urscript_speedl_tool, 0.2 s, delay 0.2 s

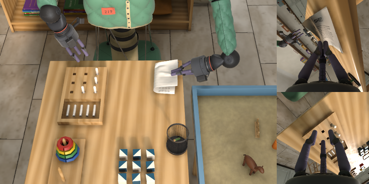R -281 1242 1183, 34 94 -1, 94 -34 -2, 37. L 111 1310 1130, -89 45 9, 44 90 -5, 4. Camera 1357, -2 79 62, 100 3 0

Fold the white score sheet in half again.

speedl(in_tool([0.000, 0.000, 0.000, 0.00, 0.00, 0.00]), a=5) # right
rq_move(164) # right
speedl(in_tool([0.000, 0.000, 0.000, 0.00, 0.00, 0.00]), a=5) # left
rq_move(255) # left
